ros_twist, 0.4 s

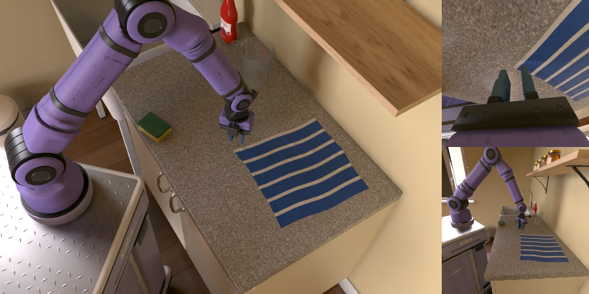R 563 -509 65, 0 -2 -100, -8 -100 2, 24. Camera -277 -677 1239, 55 14 -82, 24 -97 -1

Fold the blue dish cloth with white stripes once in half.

twist: {linear: {x: -0.005, y: -0.003, z: -0.058}, angular: {x: -0.01, y: 0.00, z: -0.02}}
gripper: {position: 0.024}
